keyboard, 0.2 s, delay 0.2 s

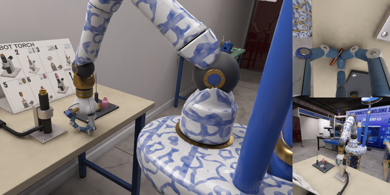R -199 450 707, 0 100 0, -65 0 76, 4, tips 0 -15 132, 7 4 132, -6 4 132. Camera 450, 3 38 92, 100 -7 0

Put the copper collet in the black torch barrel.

> r7 x4
